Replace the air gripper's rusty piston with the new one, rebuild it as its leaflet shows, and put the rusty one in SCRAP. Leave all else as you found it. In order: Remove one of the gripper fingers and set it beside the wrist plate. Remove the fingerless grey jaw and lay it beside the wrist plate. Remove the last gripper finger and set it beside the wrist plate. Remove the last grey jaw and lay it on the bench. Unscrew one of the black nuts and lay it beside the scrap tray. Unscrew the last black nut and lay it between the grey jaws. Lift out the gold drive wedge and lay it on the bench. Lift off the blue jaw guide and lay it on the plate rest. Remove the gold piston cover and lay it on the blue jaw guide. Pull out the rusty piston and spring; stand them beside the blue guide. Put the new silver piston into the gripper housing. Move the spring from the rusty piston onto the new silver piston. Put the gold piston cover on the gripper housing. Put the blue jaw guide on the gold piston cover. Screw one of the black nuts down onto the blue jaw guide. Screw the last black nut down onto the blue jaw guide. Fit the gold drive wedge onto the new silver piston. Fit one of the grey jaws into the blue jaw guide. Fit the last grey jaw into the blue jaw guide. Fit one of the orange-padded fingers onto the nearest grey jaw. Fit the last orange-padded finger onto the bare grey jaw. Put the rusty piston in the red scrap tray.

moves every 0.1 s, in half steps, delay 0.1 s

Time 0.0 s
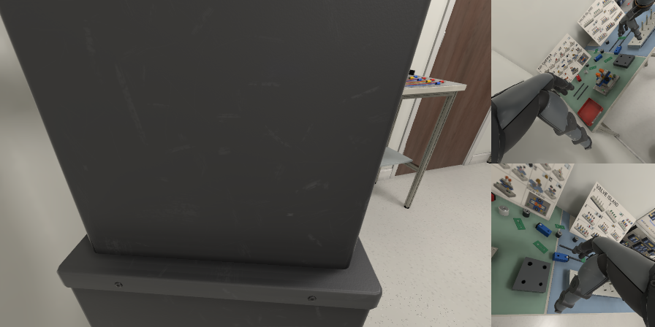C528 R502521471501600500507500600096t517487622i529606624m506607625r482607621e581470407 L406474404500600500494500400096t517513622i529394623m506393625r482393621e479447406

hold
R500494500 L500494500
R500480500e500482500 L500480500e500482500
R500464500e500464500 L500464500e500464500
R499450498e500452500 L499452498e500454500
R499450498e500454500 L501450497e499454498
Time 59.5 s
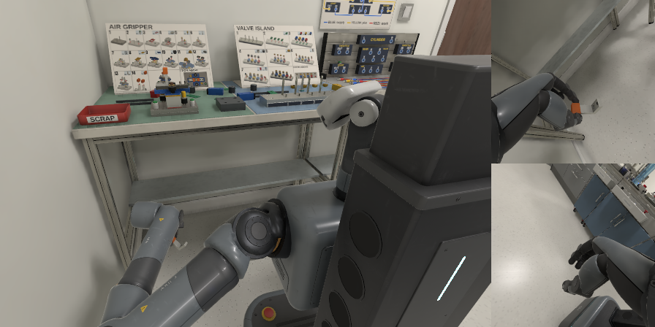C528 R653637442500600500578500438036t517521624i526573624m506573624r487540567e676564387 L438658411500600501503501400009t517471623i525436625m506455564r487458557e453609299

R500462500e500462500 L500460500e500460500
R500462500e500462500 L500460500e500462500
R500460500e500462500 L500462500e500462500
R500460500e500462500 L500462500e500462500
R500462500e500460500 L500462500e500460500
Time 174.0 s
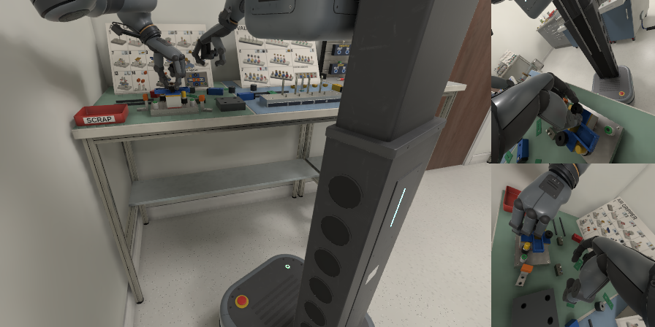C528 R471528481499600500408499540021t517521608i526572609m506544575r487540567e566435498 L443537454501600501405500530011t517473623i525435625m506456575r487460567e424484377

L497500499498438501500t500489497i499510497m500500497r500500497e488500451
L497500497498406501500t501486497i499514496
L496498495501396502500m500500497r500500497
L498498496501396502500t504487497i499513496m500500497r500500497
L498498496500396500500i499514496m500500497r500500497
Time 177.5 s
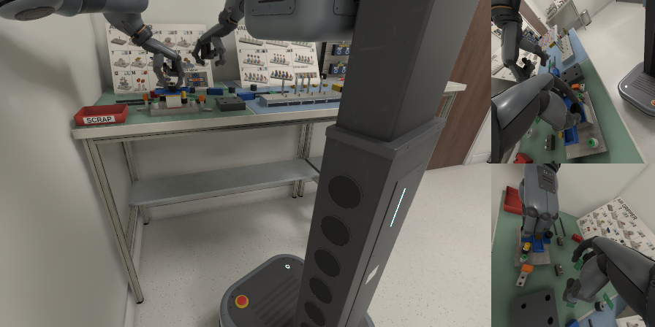C528 R471528481499600500408499540021t517521608i526572609m506544575r487540567e566435498 L443537453500600499422499437008t515470623i525435624m506456570r487460562e422483352

L498498496501400502500t504489497m500500497r500500497e511496428
L498500496500402500500e524530443
L500500496503402501500m500500497r500499497
L500498496503424501500
L499498498503462501500
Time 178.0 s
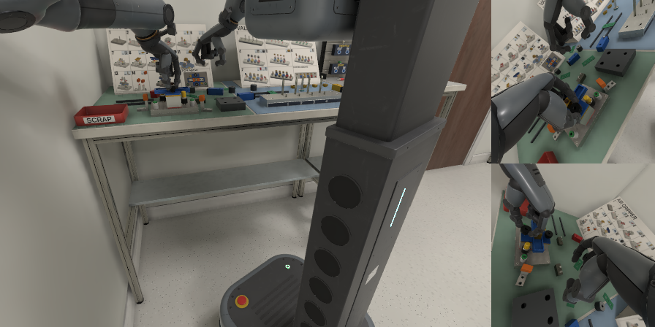C528 R471528481499600500408499540021t517521608i526572609m506544575r487540567e566435498 L443537453500600500491500400007t515469623i525435625m506456566r487459558e425487340

Lt505490498m500499498r500499499
hold
Lr500499499
Lt501495498i499507498
Lt499500500i500499500m500501501r500501501
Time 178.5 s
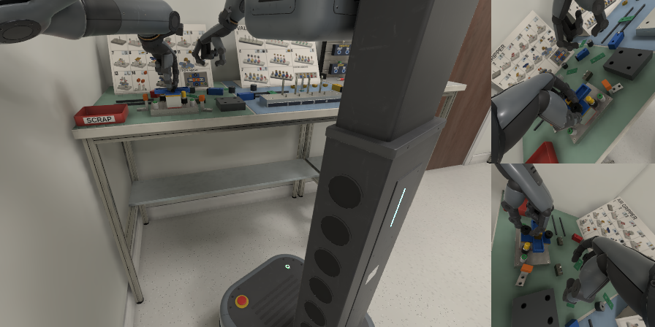C528 R471528481499600500408499540021t517521608i526572609m506544575r487540567e566435498 L442537453500600500500500400009t517470623i525435625m506455564r486457556e427490339

L499500498500526500500t499501500r500501501
L500500500500566500500t500502500i500499500
L498502501498592501500t500502500i500499500e475462534
L497500503499600498500t500502500i500499500
L502498506501604497500
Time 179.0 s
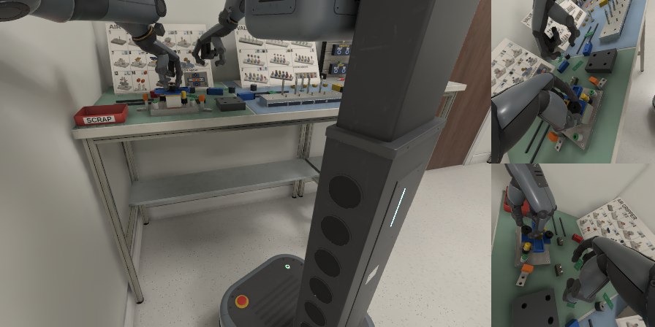C528 R471528481499600500408499540021t517521608i526572609m506544575r487540567e566435498 L442538453499600499445499417013t516472623i526431625m506456565r487458557e423484345

L504496505501606497500t500501500
L505498502501606497500t500502500m500500501
L505498502501606497500t500502500m500500505r500501504
L505500502499604498500t501497501i500505500m500500510r500501510
L503498503500606500500
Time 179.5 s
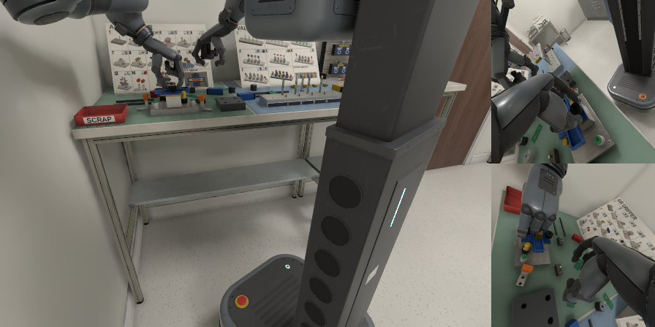C528 R471528481499600500408499540021t517521608i526572609m506544575r487540567e566435498 L443538453500600501400500498013t516474623i525432625m506456570r487460561e423485368

L503498503500584500500i500506500
L503498501498542501500t501498499i500504499r500500501
L501500497498490501500t500491497i499510497m500500498r500500498
L498500496498438501500t501484495i499516494m500500497r500500497e489500448
L497498497498406501500t501487496i499512496m500500497r500500497
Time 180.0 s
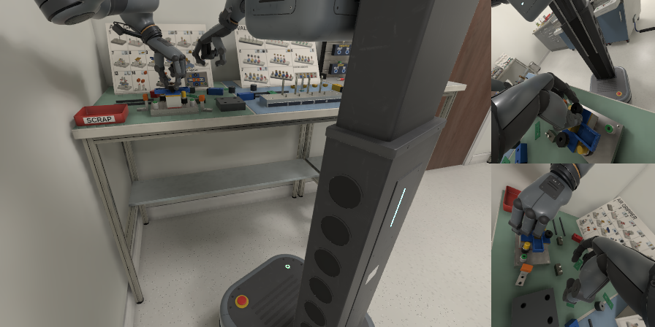C528 R471528482499600500408499540021t517521608i526572609m506544575r487540567e566435498 L443538454500600500401500515009t515471623i525436625m506456573r487460565e424485373

L497498497500396500500t503490497i499509497m500500497r500500497
L497496499500394500500t504489497i499511496m500500497r500500497
L498496496500394500500t504488497i499514495m500500497r500500497
L498494496501396502500t504486496i499516494m500500497r500500497
L498494496501398502500t504484496i498518494m500500497
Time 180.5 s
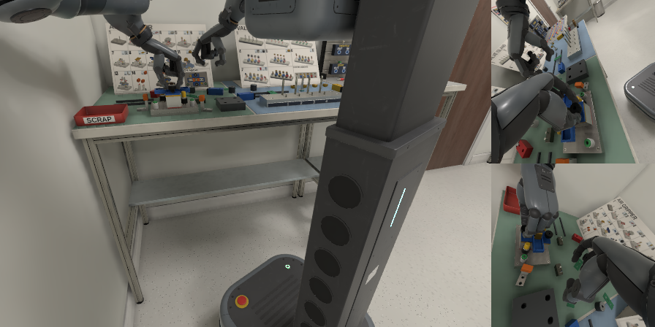C528 R471528481499600500408499540021t517521608i526572609m506544575r487540567e566435498 L442538453500600499425499434008t515470623i525435625m506456569r487459561e422485353

L498492496503402501500m500500497r500499497
L500492496503402501500m500500497e527540454
L501492497503416501500e530556473
L499492498503452501500m500499498r500499499
L500492500
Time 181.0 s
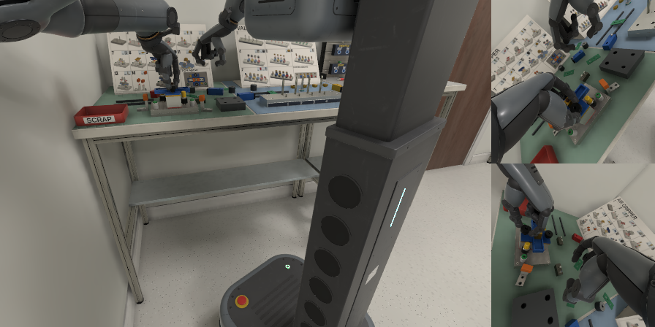C528 R471528481499600500408499540021t517521608i526572609m506544575r487540567e566435498 L443537453501600500499500400007t515469623i525435625m506456564r487458557e427491339

hold
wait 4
L499498498t503491497i499511496
L497502499500506500500t501498500i500502500
L497502499500540500500t500501500i500499500
L498500501500578500500t500501500i500499500
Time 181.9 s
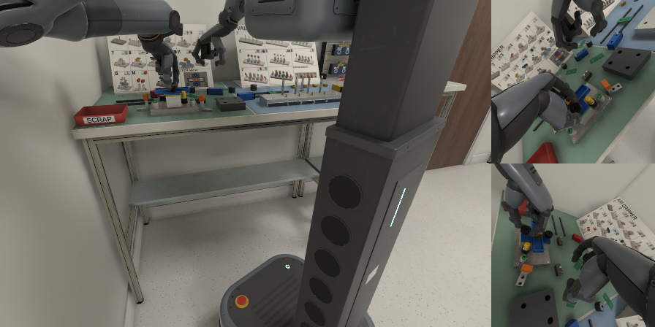C528 R471528481499600500408499540021t517521608i526572609m506544575r487540567e566435498 L443537453500600500494500400009t515470623i525434625m506455564r487458557e426489339

L498502501500596500500t500502500i500499500
L500500504500602500500t500503500i500498500e483486557
L502498504499606498500t500504500i500498500
L503496503501606497500i500498499
L505498502501606497500t501503500i500500499m500501505r500501504
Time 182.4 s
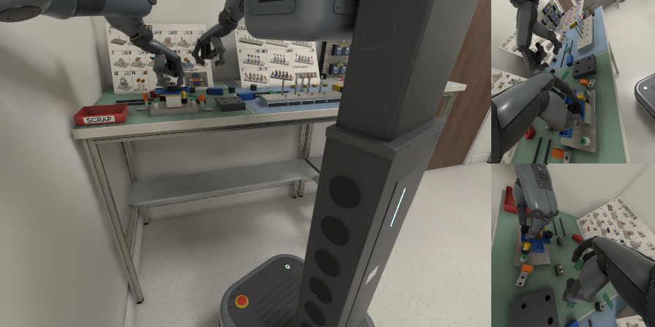C528 R471528481499600500408499540021t517521608i526572609m506544575r487540567e566435498 L442537453499600500419499442015t515474623i526430625m506455564r487458557e422485355

L505500502499606498500t502498500i500504499m500501511r500502510
L505500502499606498500t502495500i500504500
L505498502500600500500t501495500
L503498501498568501500t500496500i500503500m500500502
L502500499498524501500t500502500i500504500
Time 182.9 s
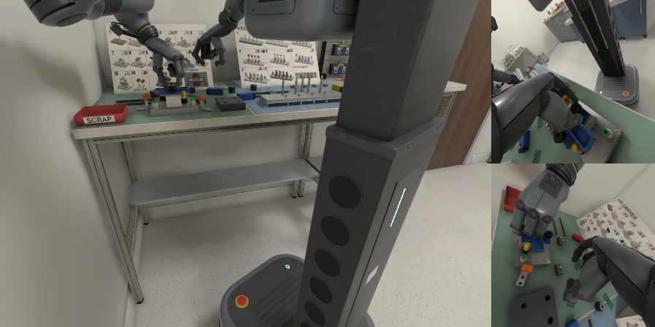C528 R471528481499600500408499540021t517521608i526572609m506544575r487540567e566435498 L443537454500600501403500523011t517472623i525433625m506456574r487460567e424485375

L501500497498468501500t500499500i500501500
L498500496498422501500t500492498i499507498m500500498r500500498e487502432
L497500497500400500500t501483496i499513496m500500497r500500497
L497500497500396500500t503481494i499516494m500500497
L497498497500394500500t504482494i499517494m500500497r500500497
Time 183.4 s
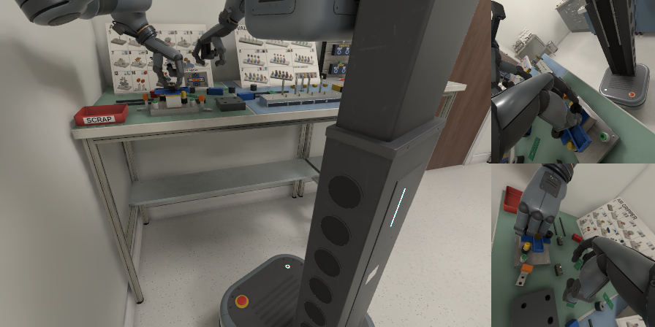C528 R471528481499600500408499540021t517521608i526572609m506544575r487540567e566435498 L443538453500600500402500479008t515470623i525435625m506456572r487460565e422486361

L499496498500396500500m500500497r500500497
L499494498501398502500t505484495m500500497r500500497
L497494497501400502500m500500497r500500497
L498496496503402501500
L501496497503402501500m500500497r500499497
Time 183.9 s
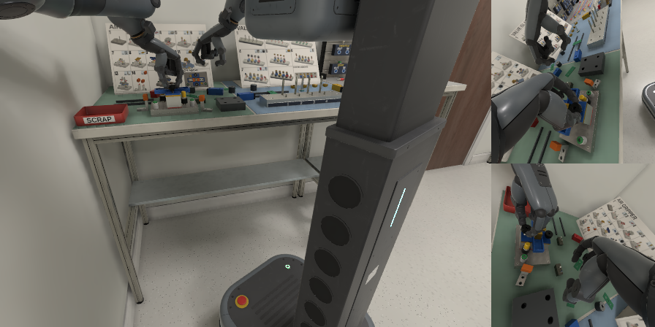C528 R471528481499600500408499540021t517521608i526572609m506544575r487540567e566435498 L442537453500600499460499408007t516469623i525435625m506456568r487460560e424484341

L501496497502430499500
L502498499502468499500m500500497r500499498
hold
Lt504487497i499514496m500499498r500499499
Lt503493499i499509498r500499499
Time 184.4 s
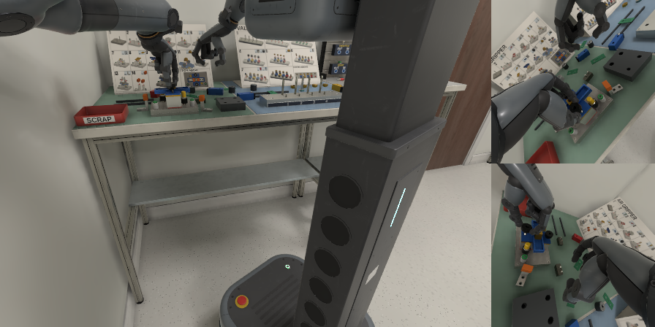C528 R471528481499600500408499540021t517521608i526572609m506544575r487540567e566435498 L442536452501600500500500400007t516469623i525435625m506456564r487458557e426488339

Lt503494499i499508498r500499499
Lt503493498
L500500500t503492498
hold
hold
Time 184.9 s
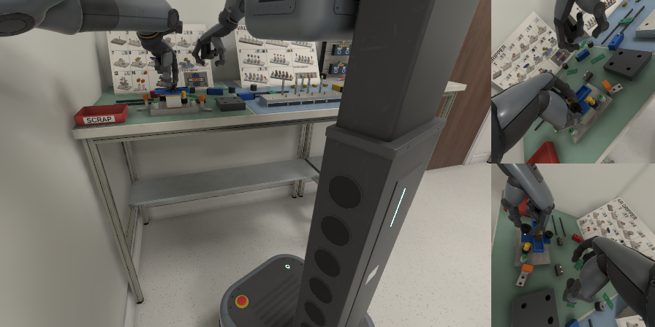C528 R471528481499600500408499540021t517521608i526572609m506544575r487540567e566435498 L442536452501600500500500400009t517471623i525435625m506455563r486457556e426488339

L500486500
L497474499498498501500
L486474493499492503500
L468484485500482500500
L444502474500464500500
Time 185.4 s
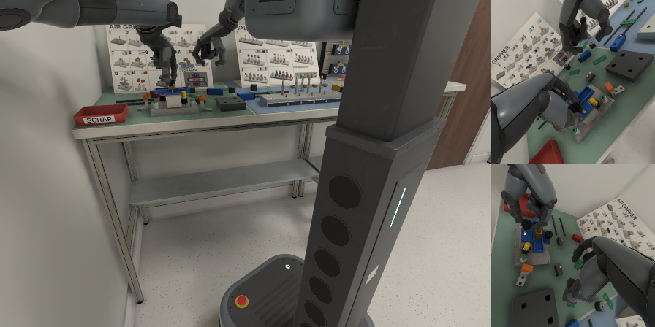C528 R471528481499600500408499540021t517521608i526572609m506544575r487540567e566435498 L440532452500600500504500400009t518471624i525435625m506455563r486457556e425486337

L423520465500452500500
L420546464500452500500t501491498
L429568469498458501500t501492498
R500500500 L447576477499468503500t501490497i499509497
L463572485501476502500t502488497i499511497
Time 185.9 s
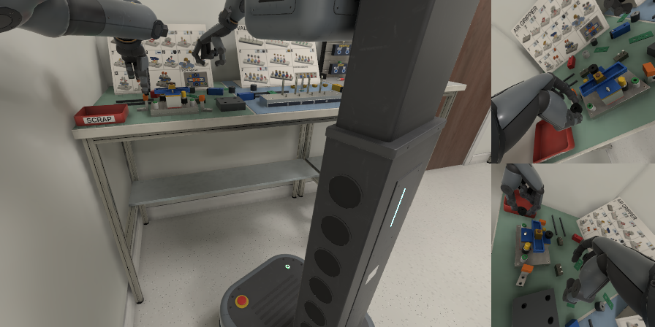C528 R471528481499600500408499540021t517521608i526572609m506544575r487540567e566435498 L421542444501600500542499409009t517471623i525435625m506455563r486457556e430490330

L481558491501486502500t502486496i499513496
L491544495t502489497i499511496
L497530497500498500500t502491498i499509497
L499520498t503493499i499507498
L503508501
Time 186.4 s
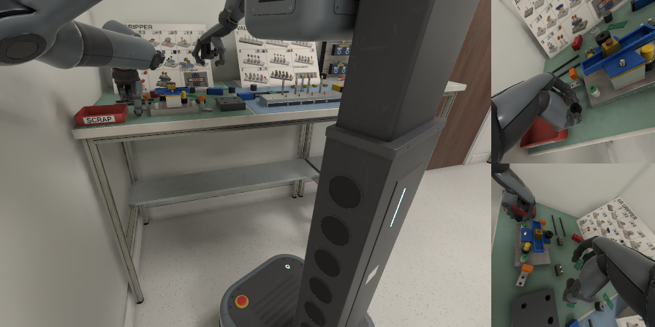C528 R471528481499600500408499540021t517521608i526572609m506544575r487540567e566435498 L417555442500600500550500413008t516470623i525435624m506455563r486457556e433496330

Lt503492498
Lt502491498i499508498
L500502500t502489497i499510497
Lt501494499i499506499
Lt501498500i500502500
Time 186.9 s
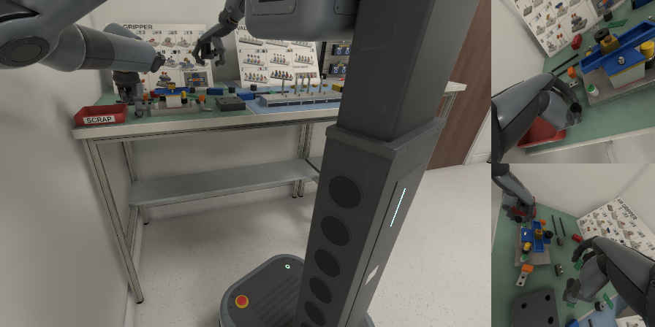C528 R471528481499600500408499540021t517521608i526572609m506544575r487540567e566435498 L417555442500600500550500413008t517470623i525435625m506455563r486457556e433496330

L500502500t500501500i500499500
Lt500501500i500499500
Lt500502500i500498500
Lt500502500i500498500
Lt501507500i501494500m500500502r500501502
Lt500507500m500501506r500501505
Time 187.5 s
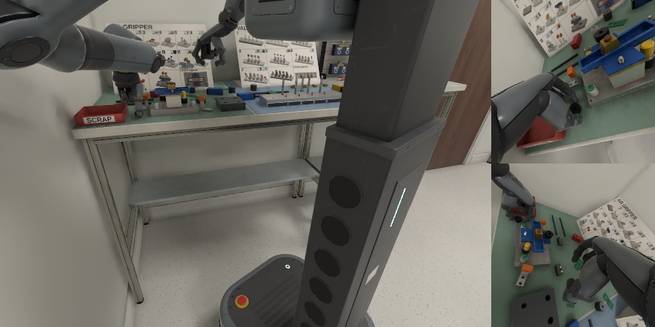C528 R471528481499600500408499540021t517521608i526572609m506544575r487540567e566435498 L417556442500600500550500413013t516473624i525432625m506455563r486457556e433496330

Lm500502507r500503506
Lm500501507r500502506
Lm500500506r500501505
Lr500500504
L500498500
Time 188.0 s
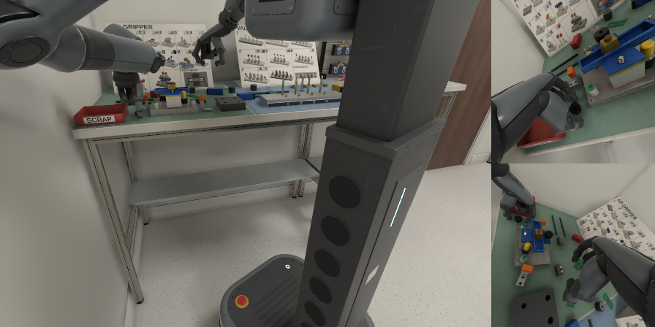C528 R471528481499600500408499540021t517521608i526572609m506544575r487540567e566435498 L417556442500600500550500413021t517480624i526427625m506457573r487460565e433496330

L500486500
L500472500500502500500
L504460505500510500500
L508452508500520500500
L512446514500538500500
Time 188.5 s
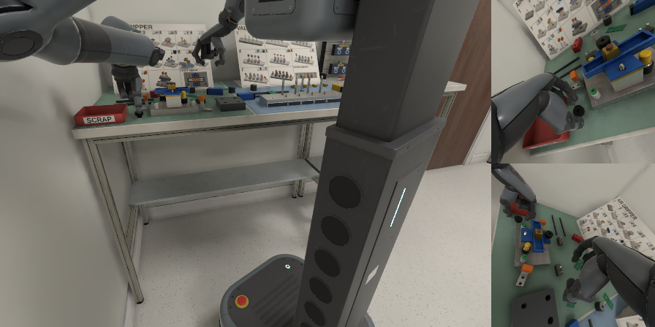C528 R471528481499600500408499540021t517521608i526572609m506544575r487540567e566435498 L418549442500600500546500411021t517480624i526427625m506456574r487460566e431491330

L515442522500556500500
L519442525500566500500
L520448528502570499500
L520462528501574497500
L523476529499576498500
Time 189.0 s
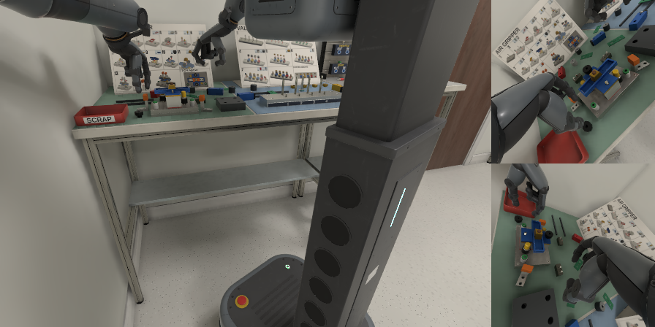C528 R471528481499600500408499540021t517521608i526572609m506544575r487540567e566435498 L423535448499600500493500400021t517480624i526427625m506456574r487460566e423478336

L524482531499578498500
L524484531501578497500
L524488531501578497500
L524492531500578500500
L522496532500578500500
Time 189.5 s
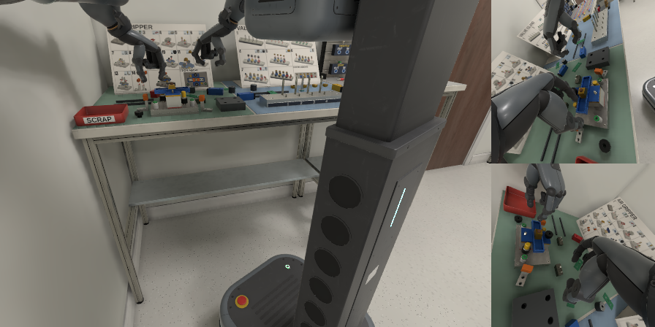C528 R471528481499600500408499540021t517521608i526572609m506544575r487540567e566435498 L429531456500600500429500430021t517480624i526427625m506456574r487460566e421481356

L523498534500578500500
L525500533500578500500
L524500531500576500500
L520500528500570500500
L519500525500562500500
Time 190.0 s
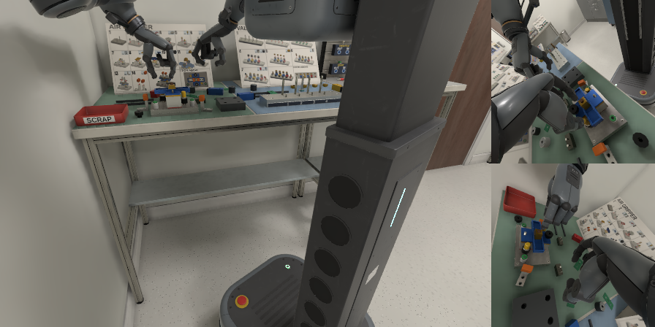C528 R471528481499600500408499540021t517521608i526572609m506544575r487540567e566435498 L435531465500600500400500494021t517480624i526427625m506456574r487460566e425482382

L517500519500550500500e520484565
L512500514500538500500
L506504508501524502500
L504510505501512502500
L501508502
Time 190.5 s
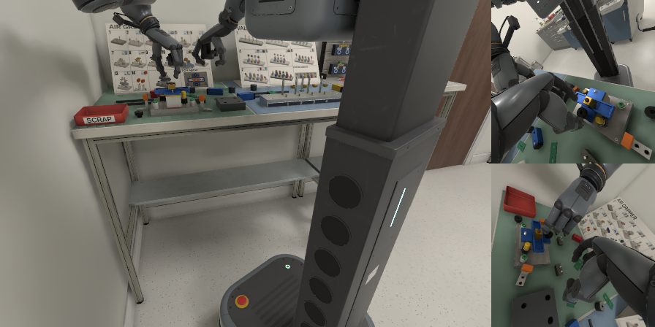C528 R471528481499600500408499540021t517521608i526572609m506544575r487540567e566435498 L438532469500600500405500530021t517480624i526427625m506456574r487460566e429480393

L500504500500502500500
hold
hold
hold
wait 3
L500510500t500497500i500503500
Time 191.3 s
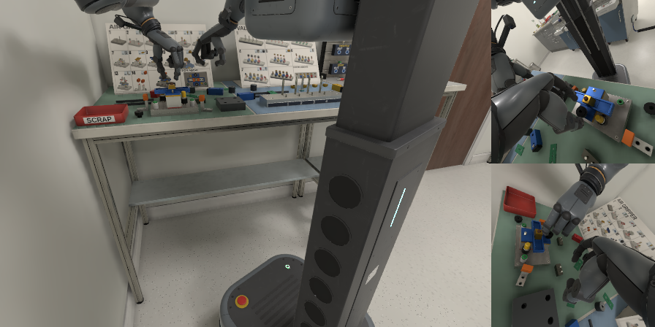C528 R471528481499600500408499540021t517521608i526572609m506544575r487540567e566435498 L438533469500600500405500532021t517480624i526427625m506456574r487460566e430480394

L498520501500498500500t501492499i500507499
L498524501t500498500i500502500
L500520500
L502512499
Lt500501500
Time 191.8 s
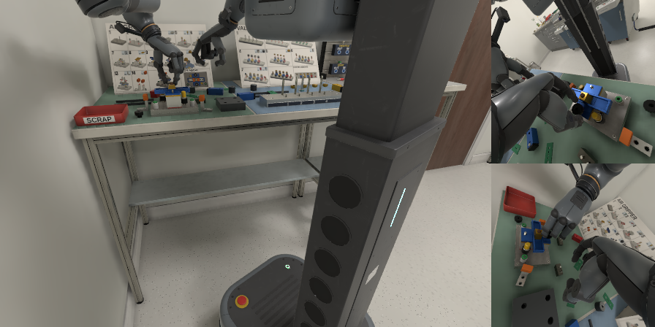C528 R471528481499600500408499540021t517521608i526572609m506544575r487540567e566435498 L438537469500600500405500531016t517476624i526430625m506456574r487460566e431482394

hold
Lt500497500i500503500
Lt500492500i499508500
Lt500496499i500503499
Lt501486496i499514496m500500498r500500498
Lt503475491i498524490m500500497r500500497
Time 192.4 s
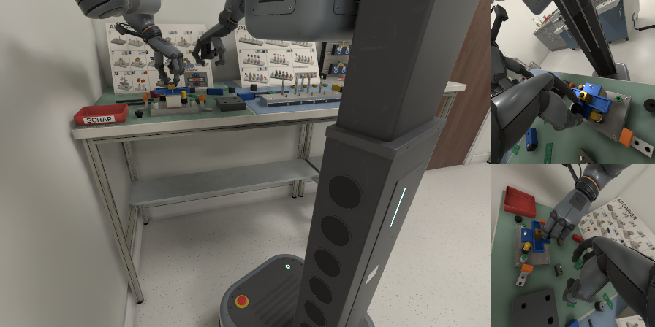C528 R471528481499600500408499540021t517521608i526572609m506544575r487540567e566435498 L438538469500600500405500531010t517472623i525434625m506456574r487460566e431482394

Lt504467486i497532484m500500497
Lm500500497r500500497
Li497532485m500500497r500500497
L501498502t508469487m500500497
Lm500500497r500500497
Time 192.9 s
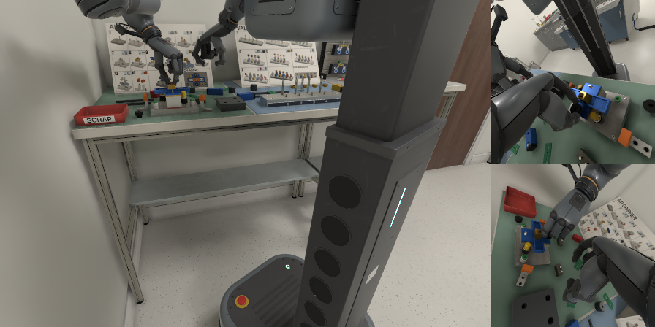C528 R471528481499600500408499540021t517521608i526572609m506544575r487540567e566435498 L438538469500600500405500531005t513468622i525436624m506456569r487460562e430482394

Li497532484m500500497
L502500504500496500500
L502500504500466500500t510469487m500500497r500499498
L499500503500434500500
L498498501500418500500
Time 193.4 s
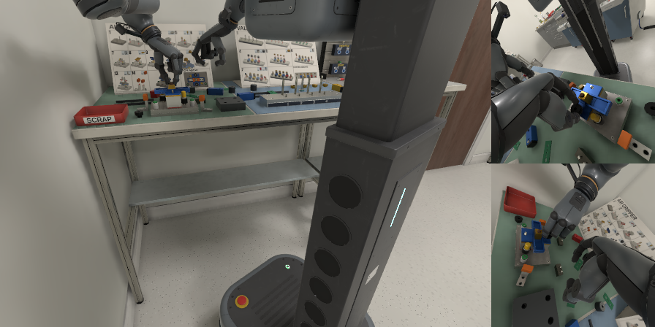C528 R471528481499600500408499540021t517521608i526572609m506544575r487540567e566435498 L438538469500600500401500515006t513469622i525436624m506456565r487459558e428484388

L498498501500414500500m500499499r500499499e474510416
R501500502 L498500501500414500500
L497500499500414500500
L496500500502414499500
L496500500502416499500
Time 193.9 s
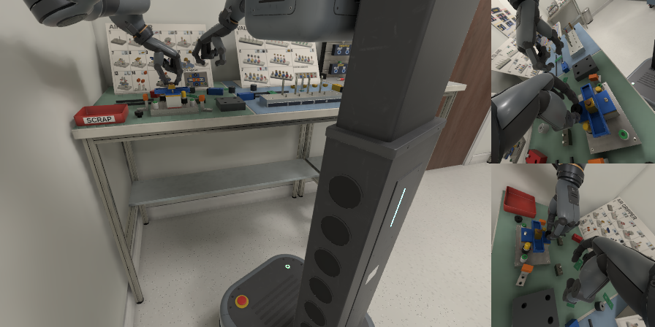C528 R471528481499600500408499540021t517521608i526572609m506544575r487540567e566435498 L438537468499600499416499446006t514468622i525436624m506455564r487458557e423486370

L497500497500416500500
L497502499500420500500
L497502499502450499500t510470486r500499499
L497510497500482500500t505474488i498527486
hold
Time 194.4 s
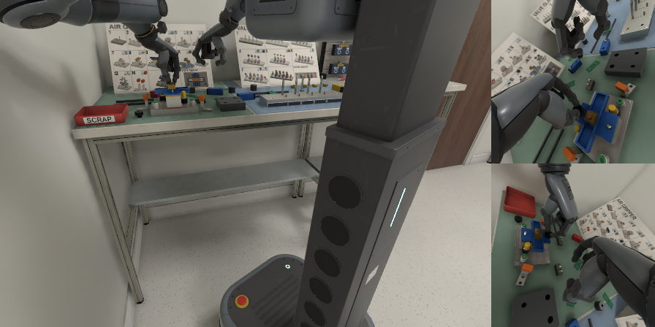C528 R472528481499600500408499540021t517521608i526572609m506544575r487540567e566435498 L438536469500600501468501405000t517463621i525441623m506455564r487458557e423487356

L498510496t504473487i498528485
Lt504474488i498527485
Lt503483493i499519491m500500502r500501502
R497500499 L497512497498506501500t501500499i500503498m500501507r500502506
L497512497496540502500t500513502i501491501r500501507
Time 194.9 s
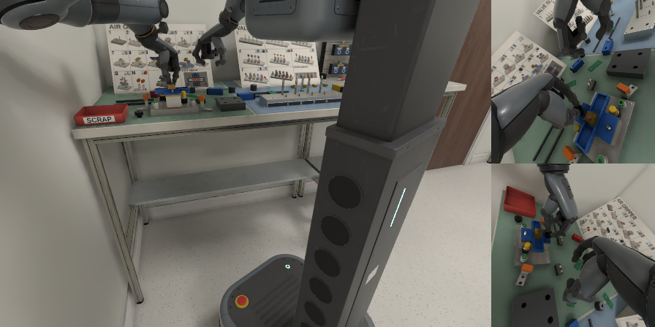C528 R471528481499600500408499540021t517521608i526572609m506544575r487540567e566435498 L438536469500600501469501405000t517462622i525442624m506455565r487458557e423487356

L497512497496576502500t500515502i501488501m500500506r500500507
L498512501497598499500t499518503i501488502m500500506r500501505
L501512502499606498500i501488502
L505512502499608498500t500502500i501489502r500501502
R502500504 L507512501497608499500t500493500i501492503
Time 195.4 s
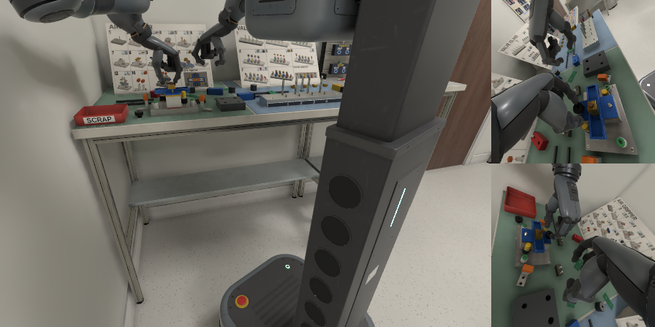C528 R471528481499600500408499540021t517521608i526572609m506544575r487540567e566435498 L437536469500600501413500451018t517480624i525433624m506456575r487460566e424485374

L506504504500608500500t500490500i500498501
L507498501500608500500t500493500
R501500497 L506498500500574500500t500495500
Lt500497499i499508499m500500499r500500499
R498500496 L498498496498474501500t501493498i499512498m500500497r500500497e489498479
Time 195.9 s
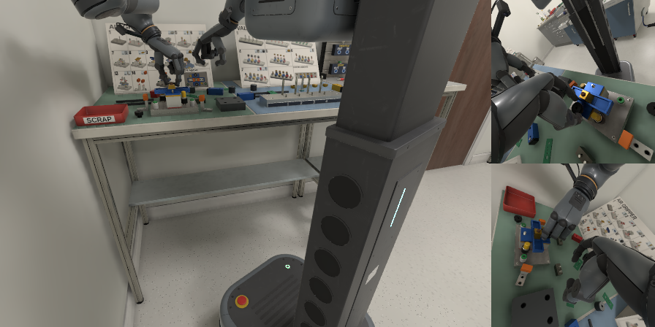C528 R471528482499600500408499540021t517521608i526572609m506544575r487540567e566435498 L438538469500600501404500530012t517471624i526427626m506456575r487460567e430482394

L498500494498424501500t501488496i499516496
L498498494499398498500t502487496i499513496m500500497r500500497
L498498494499394498500t503487496i499514496m500500497r500500497
L498498494500394500500i499513496m500500497r500500497e476504395
L498498494500394500500m500500497r500500497
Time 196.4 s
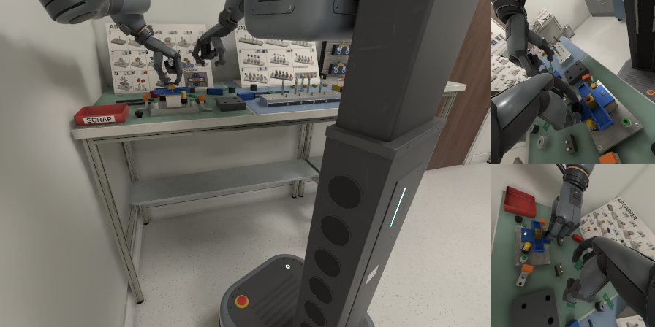C528 R471528481499600500408499540021t517521608i526572609m506544575r487540567e566435498 L437538469500600499410499457007t515468623i525434625m506456571r487460562e423485371

L500500494500394500500m500500497r500500497
L500500496500398500500t504489497i499512496e507524428
L503498497502428499500t502495499i500506499m500500499r500499500
Lt500501500i500499500m500500502r500500502
L500500500501522502500t500501500
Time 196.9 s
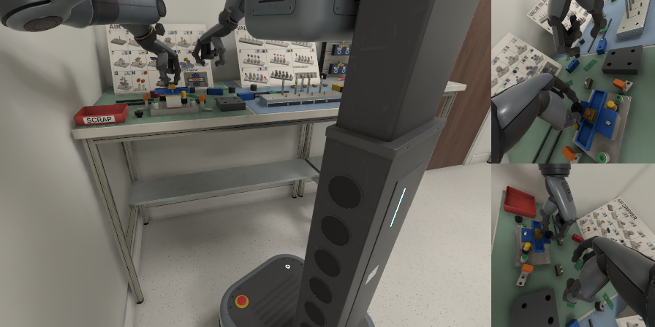C528 R471528481499600500408499540021t517521608i526572609m506544575r487540567e566435498 L437537468500600500468500405008t515469623i525433625m506456567r487459559e423488356

L500500500501568502500t500502500i500499500
L501500502500596500500t500502500i500498500
R501500502 L502498504499606498500t500502500
L502498506499608498500
R500500500 L503498503501608497500t502502501i500501500m500500505r500500504
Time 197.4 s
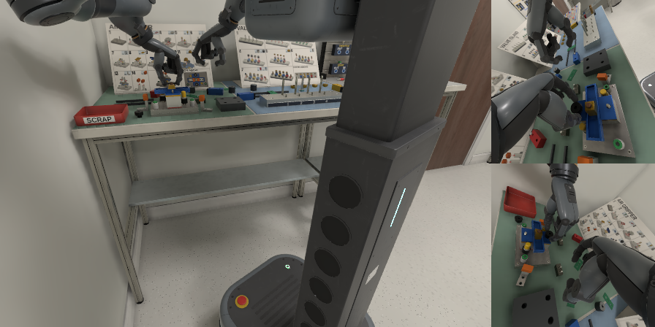C528 R471528481499600500408499540021t517521608i526572609m506544575r487540567e566435498 L437538468499600500414500448012t515471623i526430625m506456569r487460561e424485373

L505500502499608498500t502497501i500505500r500500506
L505500502500608500500r500500505
L503498501500580500500i500505500m500500502
L502498499498538501500t501497499i500504499
L499500498496484502500t500491497i499509497m500500498r500500498
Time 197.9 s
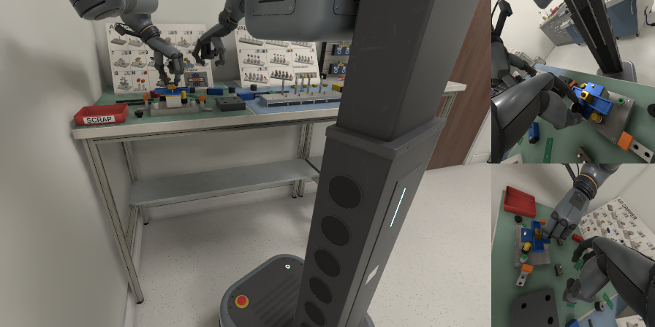C528 R471528481499600500408499540021t517521608i526572609m506544575r487540567e566435498 L438538469501600501404500527010t517471624i525433625m506456574r487460567e430482393

L497500497498432501500t500486495i499513495m500500497r500500497
L497500497499402503500t501485495i499513495m500500497e467516405
L497498497500392500500i499513496m500500497r500500497
L497496497500394500500m500500497r500500497
L498498496500394500500t504487497m500500497r500500497
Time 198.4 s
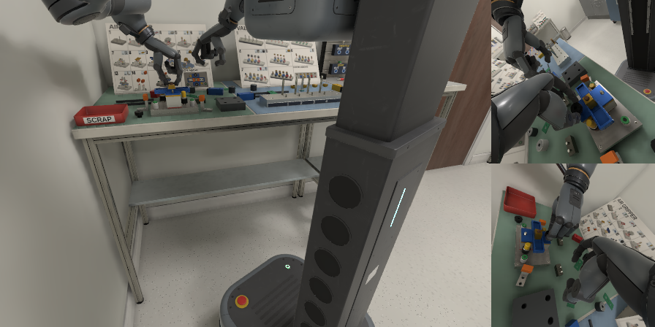C528 R471528481499600500408499540021t517521608i526572609m506544575r487540567e566435498 L438538469500600500408500460007t514468623i525434624m506456571r487460563e424486372

L498498496501394502500i499514496m500500497r500500497
L498498496501396502500e501510424
L499498498502420499500t505487496m500500497r500499497e512528450
L500498500504460498500
Lm500500497r500499498
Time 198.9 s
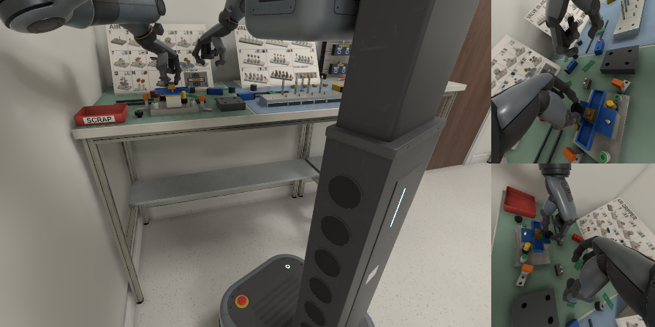C528 R471528481499600500408499540021t517521608i526572609m506544575r487540567e566435498 L438538468501600500468500405007t515468623i525434625m506456566r487459559e424490356

Lt504489497i499512497m500499498r500499499
Lt503493498i499507498m500499498r500499499
Lt503495499i499506499
Lm500500501
L497498499r500500501
